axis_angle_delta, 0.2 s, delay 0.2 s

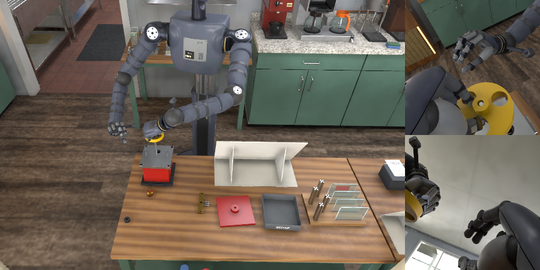R 576 -221 1032, 77 64 -5, 4 4 100, 26, tips 15 26 124, 24 68 125, 7 67 125, -10 40 66, -21 40 59. L 558 -74 1063, -32 -11 -94, -17 98 -5, 2, tips 17 -35 123, 16 -60 125, 7 -45 63, -10 -43 56, -22 -42 51. Base. Camera 1554 405 2000, -74 -18 -65, -25 97 1

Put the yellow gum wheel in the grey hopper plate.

right gripper: 2.7; thumb: 0.0 0.0 0.0; index: 0.0 0.0 0.0; ring: 0.0 0.1 0.0; little: 0.0 0.0 0.0
left position: -0.1 0.0 -1.9; gripper: 0.0; thumb: 0.4 -2.9 -1.4; index: 0.5 2.9 -1.5; middle: 0.0 0.0 0.0; ring: 0.0 0.1 0.0; little: 0.0 0.0 0.0
base: 0.0 0.0 0.0
